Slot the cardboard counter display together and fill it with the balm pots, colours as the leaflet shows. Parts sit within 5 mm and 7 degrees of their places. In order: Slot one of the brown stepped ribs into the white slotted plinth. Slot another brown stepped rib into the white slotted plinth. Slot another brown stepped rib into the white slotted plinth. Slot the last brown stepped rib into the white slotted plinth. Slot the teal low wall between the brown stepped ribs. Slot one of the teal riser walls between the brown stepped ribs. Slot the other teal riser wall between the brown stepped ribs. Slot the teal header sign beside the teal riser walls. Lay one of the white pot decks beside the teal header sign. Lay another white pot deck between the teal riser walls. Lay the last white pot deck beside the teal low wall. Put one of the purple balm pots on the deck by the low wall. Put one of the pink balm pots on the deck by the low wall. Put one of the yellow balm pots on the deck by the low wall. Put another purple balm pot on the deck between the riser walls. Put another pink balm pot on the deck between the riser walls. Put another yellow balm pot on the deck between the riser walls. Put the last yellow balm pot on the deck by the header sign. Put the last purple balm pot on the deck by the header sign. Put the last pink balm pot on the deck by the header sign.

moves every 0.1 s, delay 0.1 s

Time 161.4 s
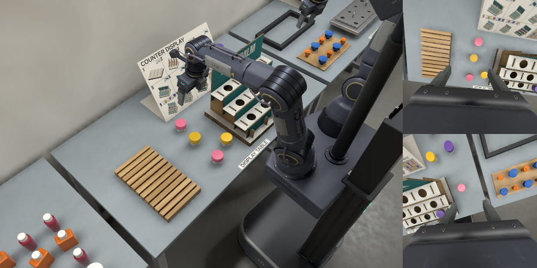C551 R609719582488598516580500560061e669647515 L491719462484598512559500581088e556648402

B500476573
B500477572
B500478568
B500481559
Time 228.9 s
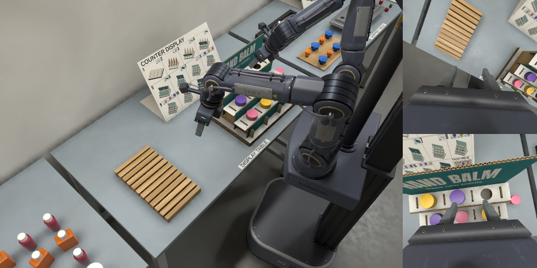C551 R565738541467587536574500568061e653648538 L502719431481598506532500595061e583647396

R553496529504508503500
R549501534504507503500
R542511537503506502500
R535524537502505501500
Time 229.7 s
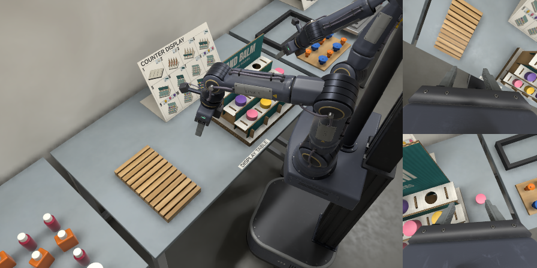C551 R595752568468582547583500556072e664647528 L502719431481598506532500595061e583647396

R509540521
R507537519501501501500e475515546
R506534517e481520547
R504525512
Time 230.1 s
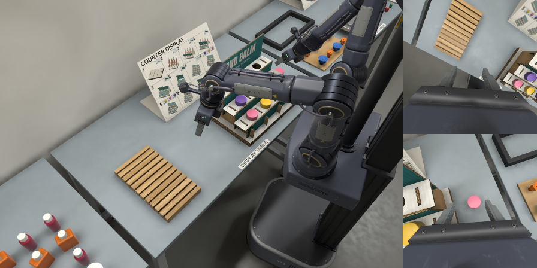C551 R598768576469582548583500555072e653652547 L502719431481598506532500595061e583647396

R502511506
hold
hold
hold
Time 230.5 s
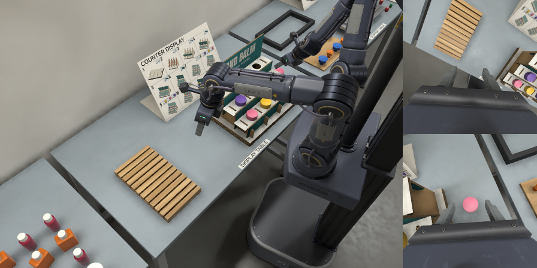C551 R599773579468582548584500555072e652654551 L502719431481598506532500595061e583647396

R499509502
R498519504
R498525505
R498525504
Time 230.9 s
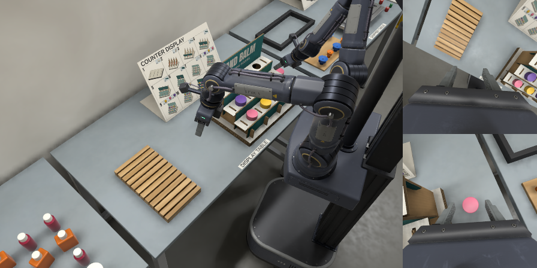C551 R598778580468582548584500555072e649660560 L502719431481598506532500595061e583647396

R499522502
R500518501500500500460
R501510500500500500460
R501504500500500500460
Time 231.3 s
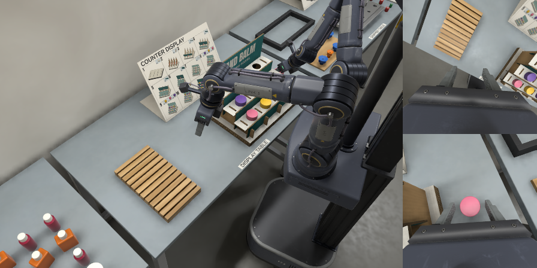C551 R598787581469582548584500555072e646668569 L502719431481598506532500595061e583647396

hold
R501500499500500500460
R501500499500500500490
R501500500500500500490
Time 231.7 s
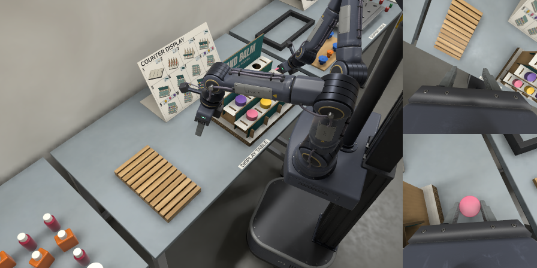C551 R598787581468582548583500555048e646669569 L502719431481598506532500595061e583647396

R501500500500500500490
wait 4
R500485499
R500470499
R499457498
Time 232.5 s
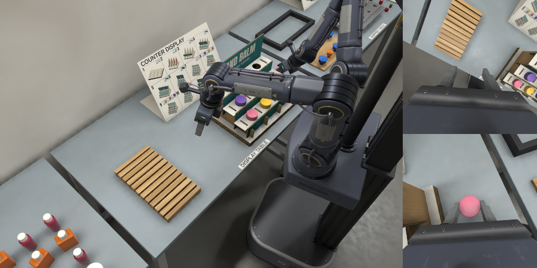C551 R597780581469582548584500555048e648663563 L502719431481598506532500595061e583647396

R498454497
R495454495
R492455493
R491456492
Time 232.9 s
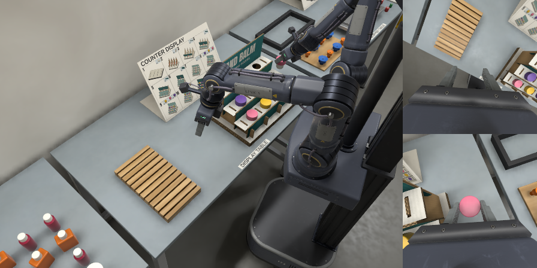C551 R595763579469582548584500555048e656650541 L502719431481598506532500595061e583647396

R490456492
R490456491
R487454488
R482452484
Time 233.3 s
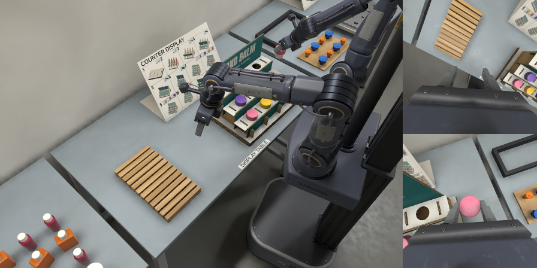C551 R590744576468582548584500555048e665647526 L502719431481598506532500595061e583647396

R472463476
R463480469
R458498466
R456508466
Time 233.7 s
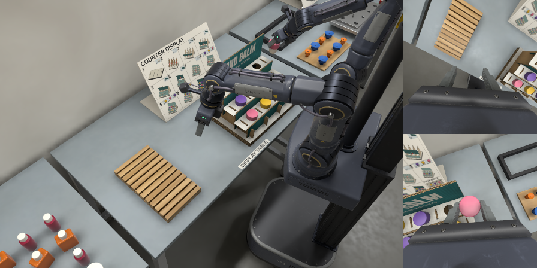C551 R576735564469582548584500555048e662647531 L502719431481598506532500595061e583647396

R462517474
R470523484
R484518494
R495508498
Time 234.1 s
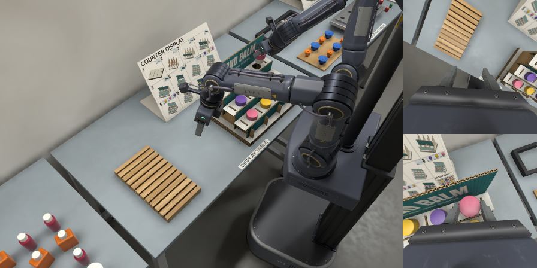C551 R563742557469582548584500555048e645651545 L501719431481598506532500595061e583647396

R501500499
hold
hold
R501505500
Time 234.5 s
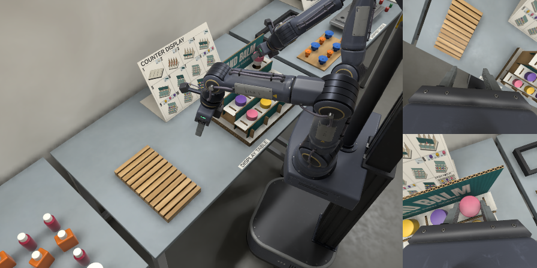C551 R563743556468582548584500555048e645651545 L502719431481598506532500595061e584647396

R501512500
R501517500
R501518500
R501518499
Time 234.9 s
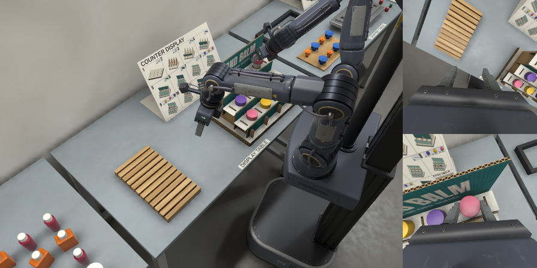C551 R563749556469582548584500555048e641653547 L502719431481598506532500595061e583647396

R501517499
R502511500
hold
hold
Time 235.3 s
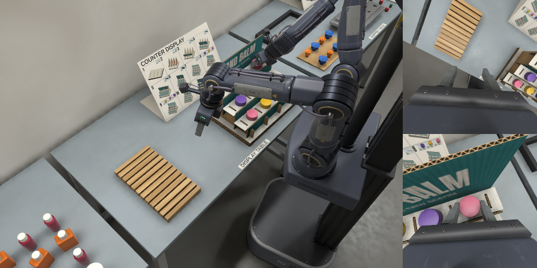C551 R563754556468582548583500555048e637654550 L502719431481598506532500595061e584647396

R501499499
R501500499500500501513
hold
R501499500
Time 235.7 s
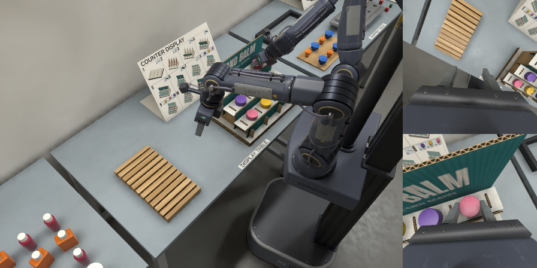C551 R564754556468582548584501555048e637654549 L502719431481598506532500595061e584647396

hold
R501498500
R502486498
R504470497
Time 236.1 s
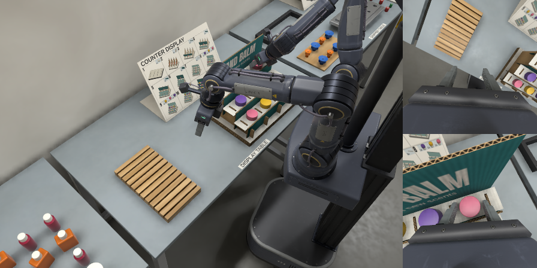C551 R564752556468582548584501555061e639653548 L501719431481598506532500595061e583647396

R507458500499498498500
R509454507496496496500
R511453517494493494500
R513456523492491493500
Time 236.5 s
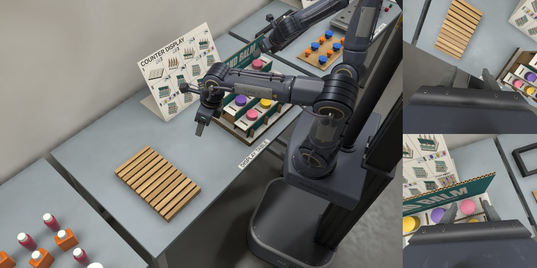C551 R567734559470585542581499559061e654648538 L502719431481598506532500595061e583647396

R515461527491489492500
R516467528490488491500
R517476530490486490500
R518485530490486489500
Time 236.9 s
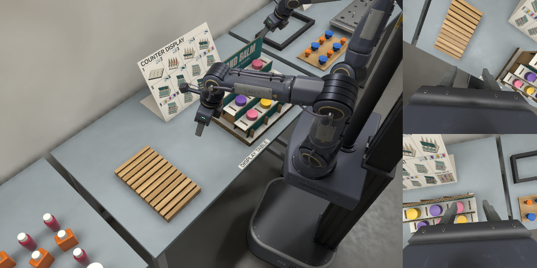C551 R573720571475594525569499572061e660647533 L502719431481598506532500595061e583647396

R516495527491488490500
R513499523492491492500
R509501514495494496500
hold
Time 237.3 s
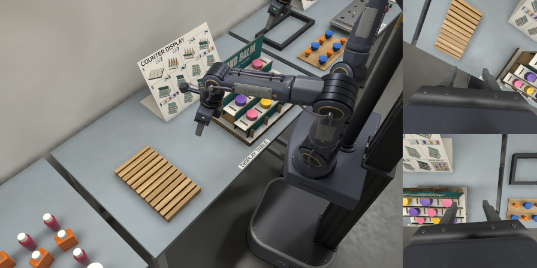C551 R578719581483598511559501581061e656649538 L501719431481598506532500595061e583647396

hold
hold
hold
hold
hold
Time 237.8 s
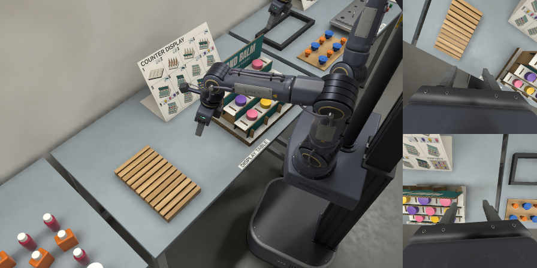C551 R578719581483598511558501581061e656649538 L502719431481598506532500595061e583647396

R500500499
hold
R501500499500500499500
hold
R501499500
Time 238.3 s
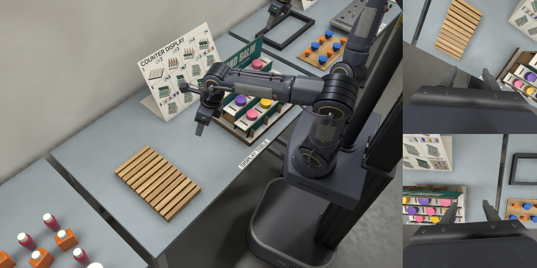C551 R578719581484598511558500581061e656649538 L502719431481598506532500595061e583647396

hold
hold
hold
hold
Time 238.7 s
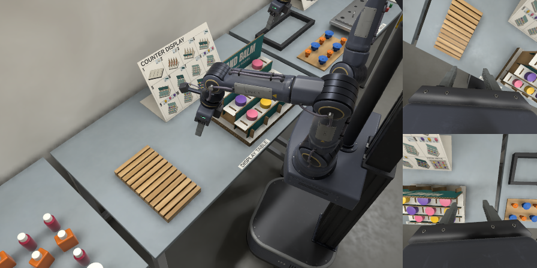C551 R578719581484598511558500581061e656649538 L502719431481598506532500595061e583647396

hold
hold
hold
hold
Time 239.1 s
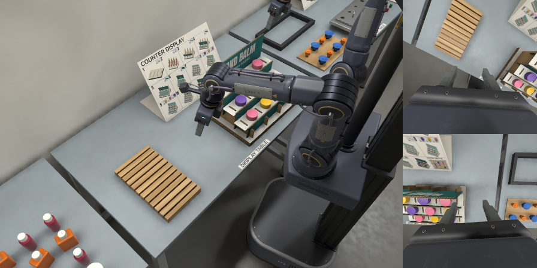C551 R578719581484598511558500581061e656649538 L502719431481598506532500595061e583647396

done
